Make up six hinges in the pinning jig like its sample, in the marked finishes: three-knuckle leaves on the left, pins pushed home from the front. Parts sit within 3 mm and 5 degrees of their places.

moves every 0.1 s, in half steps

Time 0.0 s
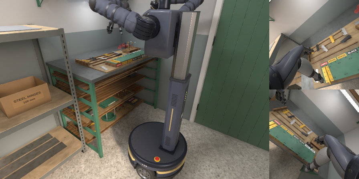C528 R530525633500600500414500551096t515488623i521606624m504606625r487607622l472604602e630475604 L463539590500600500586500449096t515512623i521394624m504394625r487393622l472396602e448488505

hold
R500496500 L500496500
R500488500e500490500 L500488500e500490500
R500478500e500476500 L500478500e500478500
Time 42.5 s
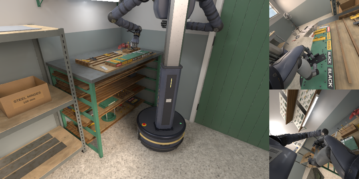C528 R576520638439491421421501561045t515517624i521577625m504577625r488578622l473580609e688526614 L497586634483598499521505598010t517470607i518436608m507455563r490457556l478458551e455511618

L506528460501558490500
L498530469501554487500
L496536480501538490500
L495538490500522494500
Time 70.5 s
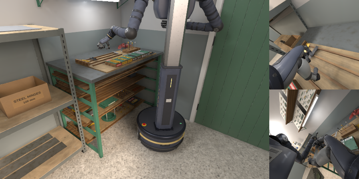C528 R576520638439491421421501561045t515517624i521577625m504577625r488578622l473580609e688526614 L425584625493599513595503530029t516483607i516423607m506456574r490460566l479461559e496536556

L400532453497436495500e468524576
L409536455495438493500e463516576
L424540460495444493500e460508574
L449542474497462495500
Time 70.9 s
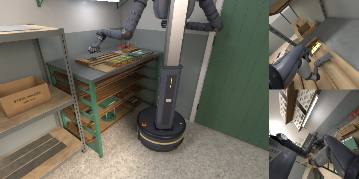C528 R576520638439491421421501561045t515517624i521577625m504577625r488578622l473580609e688526614 L406592614493600507574500568029t516483607i516423607m506456574r490460566l479461559e488539571

L475540489498480496500
L493526496498490499500
hold
hold
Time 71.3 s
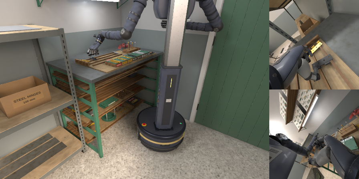C528 R576520638439491421421501561045t515517624i521577625m504577625r488578622l473580609e688526614 L404596613494600506569500573029t516483607i516423607m506456574r490460566l479461559e486539576

hold
hold
hold
L499502502
hold
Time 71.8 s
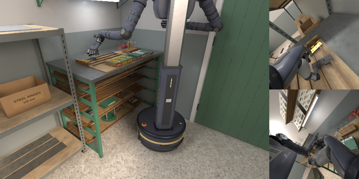C528 R576520638439491421421501561045t515517624i521577625m504577625r488578622l473580609e688526614 L404597613494600506569500572029t516483607i516423607m506456574r490460566l479461559e486539576

hold
hold
L487522512t501494499i500505500
L475542523
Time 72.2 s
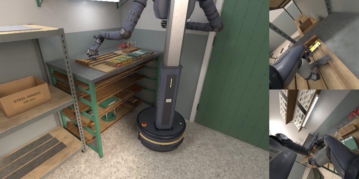C528 R576520638439491421421501561045t515517624i521577625m504577625r488578622l473580609e688526614 L402600615494600506569500572025t516481607i516426608m506456574r490460566l479461559e485539578

L480538517i501505500
L492526506i500503500
L500516500i500502500
L504508498t500501500
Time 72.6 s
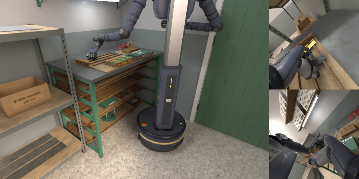C528 R576520638439491421421501561045t515517624i521577625m504577625r488578622l473580609e688526614 L400605617494600506569500572019t517477606i517430608m506456574r490460566l479461559e483539583

L503504500t500499500i501505499m500500499r500500499
L500502500t500494498i501508497m500500497r500500497l500500498
Lt500499500i500501500m500500499r500500499l500500501
Li499496501m500500501r500500501l500500501
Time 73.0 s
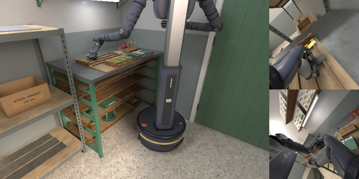C528 R576520638439491421421501561045t515517624i521577625m504577625r488578622l473580609e688526614 L400606617494600506569500572014t517474605i518434606m506456573r490460565l479461559e483539583

hold
hold
L501498498
L501498498
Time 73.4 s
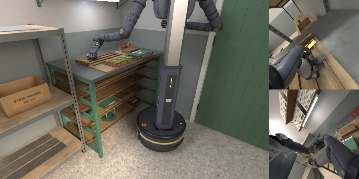C528 R576520638439491421421501561045t515517624i521577625m504577625r488578622l473580609e688526614 L400606616494600506569500572018t517476606i517430607m506456574r490460566l478461560e483539583

L501500498
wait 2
Lt501496500i501504500
Li501505500
Lt501496500
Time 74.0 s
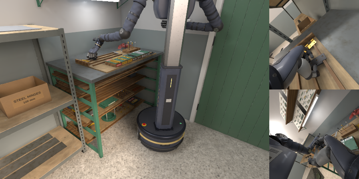C528 R576520638439491421421501561045t515517624i521577625m504577625r488578622l473580609e688526614 L400606616494600506569500572016t517475606i517432607m506456574r490460566l478461560e483539583

Lt500497500i500505500
Li500505500
Lt500498500
Lt500501499i500501499
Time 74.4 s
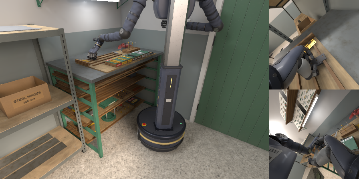C528 R576520638439491421421501561045t515517624i521577625m504577625r488578622l473580609e688526614 L400606616494600506569500572011t517472607i518437608m506456574r490460566l478461560e483539583

Lt500498498i500503498m500500497r500500497l501500498
hold
Lt501496499i501504499m500500497r500500497l501500497
Lm500500497r500500497l501500497
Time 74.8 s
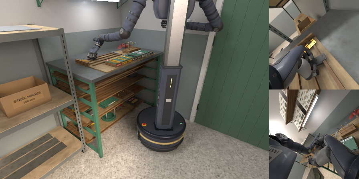C528 R576520638439491421421501561045t515517624i521577625m504577625r488578622l473580609e688526614 L400606616494600506569500572011t517472606i518436608m506456571r490460563l479461557e483539583

Lm500500497r500500497
Lt500497499m500500497r500500497l500500498
Lm500500497r500500497l500500498
hold
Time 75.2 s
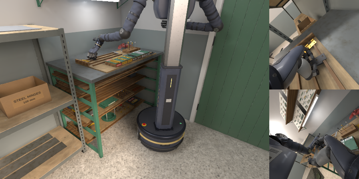C528 R576520638439491421421501561045t515517624i521577625m504577625r488578622l473580609e688526614 L401605616494600506569500572010t518471607i518436608m506456567r490460560l479461554e483539583

Lm500500497r500499498l500499498
hold
hold
L500498500t501495498i501507497m500499499r500499499l500499499
L500492500t500494497i501508496m500499499
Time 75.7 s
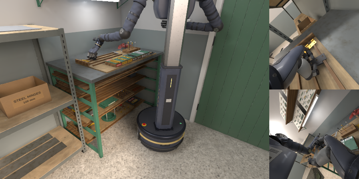C528 R576520638439491421421501561045t515517624i521577625m504577625r488578622l473580609e688526614 L401605616494600506569500572011t518471607i518436608m506456564r490459558l478459552e483539583

L500484500t500493497i501509497m500499499r500499499l500499499
L503476500500502500500r499499499l500499499
L510470504498512499500m500500499
L520468507497522497500
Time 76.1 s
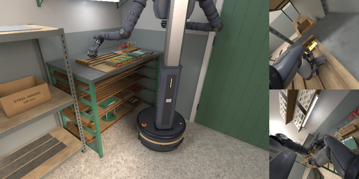C528 R576520638439491421421501561045t515517624i521577625m504577625r488578622l473580609e688526614 L402600617495600505573500568011t517472607i518437608m506455563r490458557l478458551e484539580

L533464513495536496500t501492496r500499499e509494450
L547462520494548495500e512490438
L560458526495556493500e513486434
L567456530495562493500e511480433
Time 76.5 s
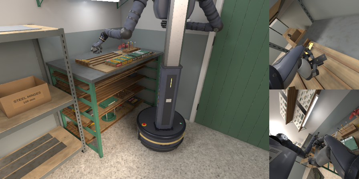C528 R576520638439491421421501561045t515517624i521577625m504577625r488578622l473580609e688526614 L412592621499600503591499542011t517471607i518437609m506455563r490457556l478458551e487537568

L573458532495564493500e506474436
L577460536497562495500e499470441
L581462539498562496500
L585466540497564497500
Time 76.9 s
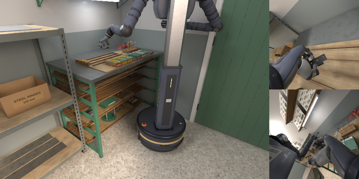C528 R576520638439491421421501561045t515517624i521577625m504577625r488578622l473580609e688526614 L431582630503600498599497488010t517471607i518437609m506455563r490457556l478458551e487531554

L591470542497564497500
L593474542497564497500e480466469
L596480542498564499500e474466475
L598486540500564497500e472470483
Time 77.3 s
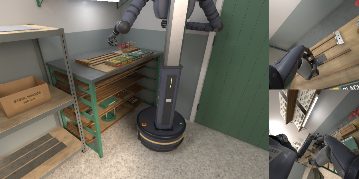C528 R576520638439491421421501561045t515517624i521577625m504577625r488578622l473580609e688526614 L452577639502600494582495443010t517471607i518437609m506455563r490457556l478458551e484524547

L599492539500564497500e470474492
L600498534498562499500e465474501
L597506529500562497500
L594512524498564496500
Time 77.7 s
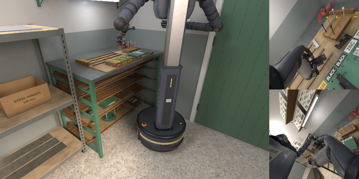C528 R576520638439491421421501561045t515517624i521577625m504577625r488578622l473580609e688526614 L474577645500600492546493411010t517471607i518437609m506455563r490457556l478458551e477519547

L589516517500564494500
L583522512501564493500
L578526505501562493500
L572528499502562491500
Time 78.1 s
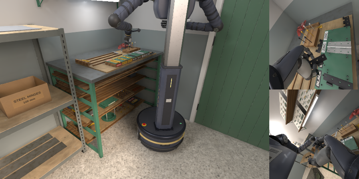C528 R576520638439491421421501561045t515517624i521577625m504577625r488578622l473580609e688526614 L493582647500600492499492400010t517471607i518437609m506455563r490457556l478458551e466514553

L568532493504564490500
L562534487504562490500
L553532485505558488500
L544532483505554488500
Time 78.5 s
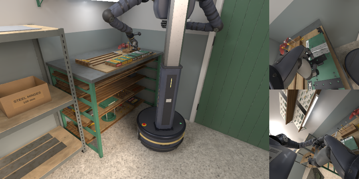C528 R576520638439491421421501561045t515517624i521577625m504577625r488578622l473580609e688526614 L507589644504600494454497411010t517471607i518437609m506455563r490457556l478458551e454506564

L527538487505540491500
L512540492502524494500
L504524495
L500506500501502498500
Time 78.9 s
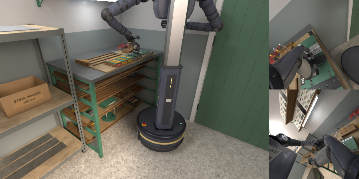C528 R576520638439491421421501561045t515517624i521577625m504577625r488578622l473580609e688526614 L510596642507600495440500420010t517471607i518437609m506455563r490457556l478458551e450505574

L500500500
hold
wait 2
L499500502
L499500502
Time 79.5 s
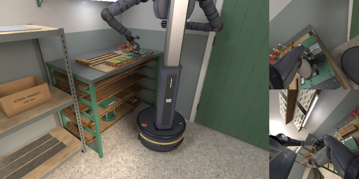C528 R576520638439491421421501561045t515517624i521577625m504577625r488578622l473580609e688526614 L510596642507600495440500420010t517471607i518437609m506455563r490457556l478458551e450505574

hold
hold
L499506502498498493500
L497512503498494487500
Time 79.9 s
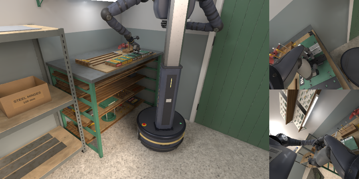C528 R576520638439491421421501561045t515517624i521577625m504577625r488578622l473580609e688526614 L510597643510599494441502419010t517471607i518437609m506455563r490457556l478458551e450504575

L497512503499494492500
L500510500
L500506500
L500504503
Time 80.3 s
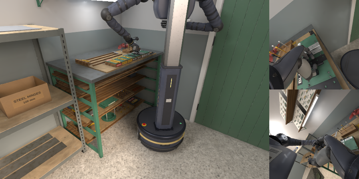C528 R576520638439491421421501561045t515517624i521577625m504577625r488578622l473580609e688526614 L510599643513599495443503418010t517471607i518437609m506455563r490457556l478458551e449505576

hold
L500502503t502496497i501505497
Lt502496498m500500502r500500501l501501501
Li501505498m500500503r500501502l501501502
L500500503
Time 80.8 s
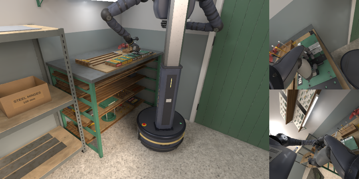C528 R576520638439491421421501561045t515517624i521577625m504577625r488578622l473580609e688526614 L510599643513599494443503418010t518471607i518437608m506455565r490458558l479459552e449505577

Lm500501502r500501502l500501502
Lt501497498i500504498
Lt500499499i500501499m500500499r500500499l500500499
Lt500501500i500499500
L499498502t500502500i500498500
L500496500t500504500i500496500
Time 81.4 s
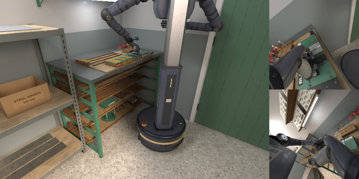C528 R576520638439491421421501561045t515517624i521577625m504577625r488578622l473580609e688526614 L510598644513599495443503418012t518472607i518436608m506456565r490458558l478459552e449505577

L500494500t499505500i499495500
L501492498i499493500m500501504r500501502l501501502
L503480500i499495499m500500506r500503503l501502503
L506470505500504500500m500500506r500501506l501501505
